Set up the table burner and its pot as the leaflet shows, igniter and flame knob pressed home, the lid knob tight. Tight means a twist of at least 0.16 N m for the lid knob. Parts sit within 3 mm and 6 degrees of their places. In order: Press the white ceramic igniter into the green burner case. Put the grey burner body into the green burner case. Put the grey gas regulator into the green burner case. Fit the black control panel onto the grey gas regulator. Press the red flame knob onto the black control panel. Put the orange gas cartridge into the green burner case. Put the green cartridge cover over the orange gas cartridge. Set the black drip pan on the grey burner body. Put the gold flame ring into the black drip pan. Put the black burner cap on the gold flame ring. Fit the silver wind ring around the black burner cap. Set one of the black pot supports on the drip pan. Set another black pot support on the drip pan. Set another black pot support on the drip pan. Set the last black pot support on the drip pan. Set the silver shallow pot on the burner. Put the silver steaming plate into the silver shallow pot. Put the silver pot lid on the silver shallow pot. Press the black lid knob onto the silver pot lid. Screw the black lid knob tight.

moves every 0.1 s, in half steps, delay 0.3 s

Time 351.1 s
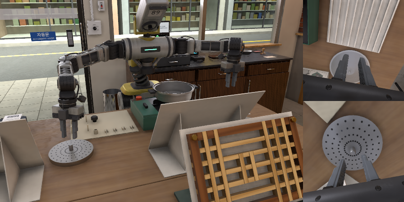C522 R416625469496599486598500478037e398568546 L602602559500600501596500529024e620561627

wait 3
R500502500500500500494
R500508500
R499512502
R497512501
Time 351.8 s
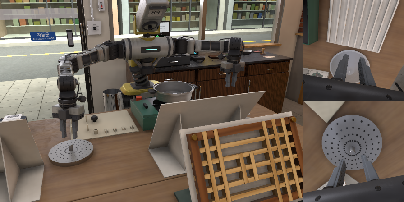C522 R416625469497599486598500479037e399568546 L602602559500600501596500529024e620561627

R498512499
R498512499
R498512499
R498512499
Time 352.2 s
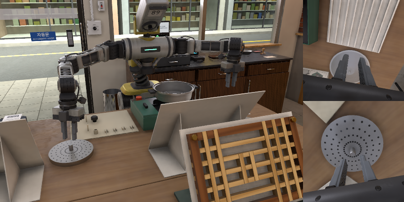C522 R415627469497599486598500479031e399569546 L602602559500600501596500529024e620561627

R500512500501500498500
R500512500
R500510500
R500512500
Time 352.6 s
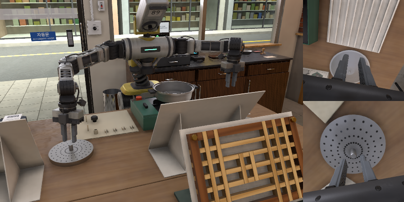C522 R415630469497599486598500478031e399570546 L602602559500600501596500529024e620561627

R498512499
R498512499
R500510500
R500510500
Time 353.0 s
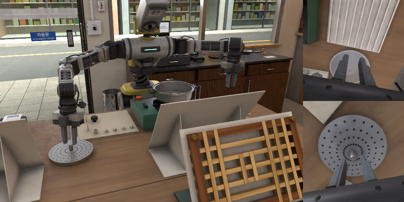C522 R415632469497599487598500478031e399571546 L602602559500600501596500529024e620561627

R499510502
R499512502
R500512500
R500512500
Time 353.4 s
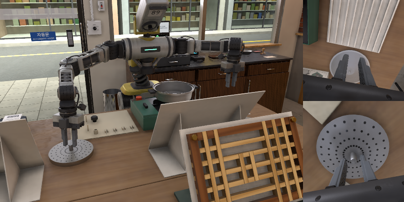C522 R415634468497599486598500478031e400572546 L602602559500600501596500529024e620561627

R502510501
R502510501
R500508500
R500506500
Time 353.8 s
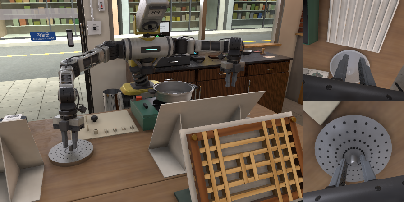C522 R415637469497599487598500478031e400573546 L602602558500600501596500529024e620561627

hold
hold
R500500500500502500470
hold
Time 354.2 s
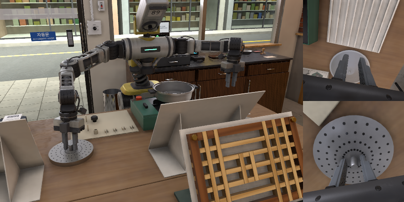C522 R415639469497599487598500479031e400574546 L602602558500600501596500529024e620561627

hold
hold
hold
hold
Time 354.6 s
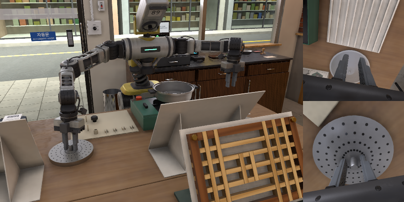C522 R415639469497599487597500478031e400574546 L602602559500600501596500529024e620561627

hold
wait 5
R499488502
R499476502
R503464505
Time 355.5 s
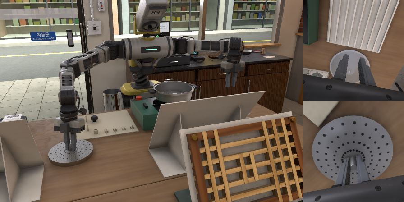C522 R415639469497599487597500478015e400574546 L602602559500600501596500529024e620561627

R504454508
R511450512500498500500
R520450517
R533454523500496500500e485476508
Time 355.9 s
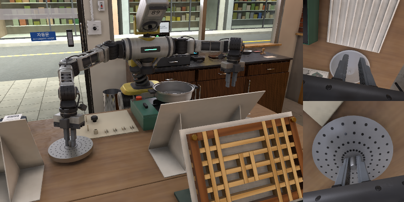C522 R415633470497599487597500478015e399572546 L602602558500600501596500529024e620561627

R545458529500494500500
R548460532
R546462534502496501500
R544466533503494499500
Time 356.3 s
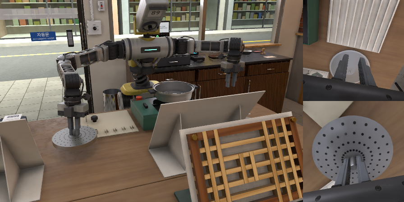C522 R420624473497599486598500480015e395568548 L602602558500600501596500529024e620562627

R544466533501494498500
R544464533500494500500
R546464534500494500500
R549466537500494500500
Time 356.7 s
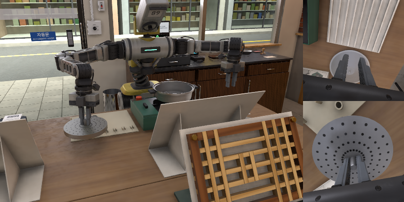C522 R431615481498599487599500484015e394565549 L602602558500600501596500529024e620562627

R550470539500496500500
R550472539500494500500
R551474537501492498500
R550478539501492498500
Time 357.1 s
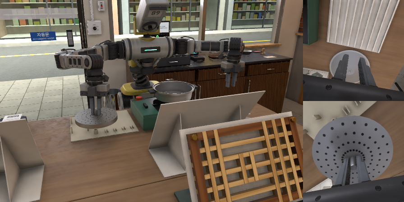C522 R441608489498599486599500488015e393563549 L602602558500600501596500529024e620562627

R549480539502494501500
R549480539502494501500
R549478539500492500500
R549480539500492500500
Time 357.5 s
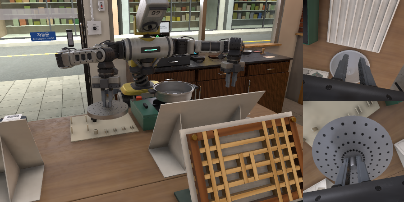C522 R452603498499599486600500493015e395562548 L602602558500600501596500529024e620562627

R549480539500494500500
R550480541500494500500
R550478541500492500500
R550478541501492498500
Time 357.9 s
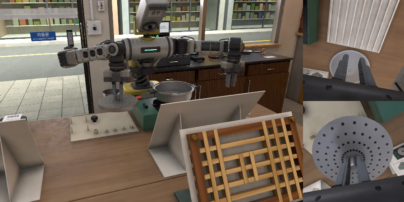C522 R463599506500599486600500498015e399560545 L602602559500600501596500529024e620562627

R550478541501492498500
R549482543500494500500
R549484543500494500500e537482484
R549486543500492500500
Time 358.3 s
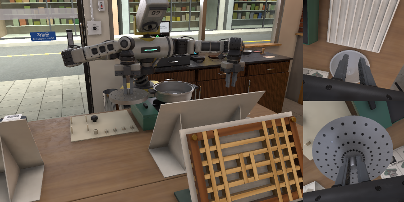C522 R474594515501599486600499504015e405558541 L602602558500600501596500529024e620562627

R548486541500492500500e537468489
R550492541500492500500
R549496543500494500500
R549500545501494498500
